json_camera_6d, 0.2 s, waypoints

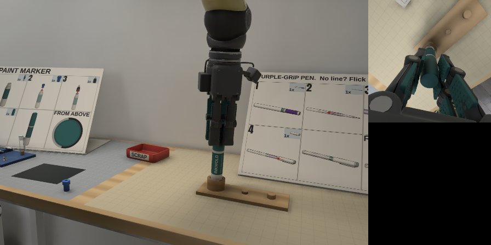R 75 25 620, -3 96 29, 11 29 -95, 23. Camera 269, 2 -98 -18
{"arm": {"position": [0.075, 0.025, 0.620], "rotation": [0.994, 0.000, 0.111, 0.106, 0.292, -0.950], "gripper": 0.023}}

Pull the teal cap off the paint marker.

{"arm": {"position": [0.075, 0.026, 0.618], "rotation": [0.994, 0.001, 0.112, 0.107, 0.294, -0.950], "gripper": 0.000}}
